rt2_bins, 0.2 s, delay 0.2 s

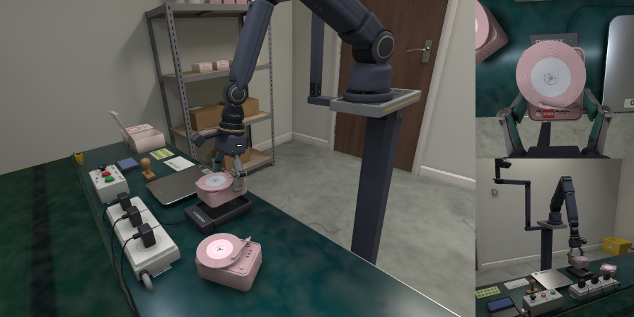R 556 -113 81, 22 0 -98, 0 -100 0, 85. Camera 861 389 407, -52 -75 -41, -80 60 -8

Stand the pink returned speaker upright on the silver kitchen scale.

0 128 128 128 128 128 128 58
